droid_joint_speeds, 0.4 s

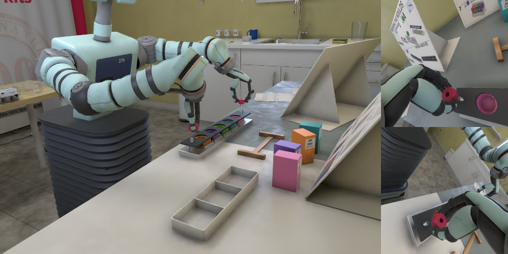R joints 84 42 -32 58 148 -134 -30, 614 -176 92, 1 0 -100, -41 91 0, 22, tips 12 21 104, 20 56 106, 5 55 105. L joints 93 43 -59 94 104 -142 154, 620 134 91, 0 0 -100, -76 -65 0, 23, tips 13 -20 104, 20 -55 105, 6 -55 105. Torso joints 131. Base. Camera 1070 -880 384, -52 79 -33, 84 54 -5

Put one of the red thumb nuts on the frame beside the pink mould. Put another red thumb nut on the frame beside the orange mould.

[0.02, 0.01, -0.06, -0.03, 0.19, -0.17, -0.04, 0.91, 0.000, 0.000, 0.000, 0.000, 0.000, 0.000, 0.000, 0.000, 0.000, 0.16, -0.01, -0.23, -0.11, 0.09, 0.10, 0.11, 0.90, 0.000, 0.000, 0.000, 0.000, 0.000, 0.000, 0.000, 0.000, 0.000, 0.003, 0.000, 0.000, 0.000]
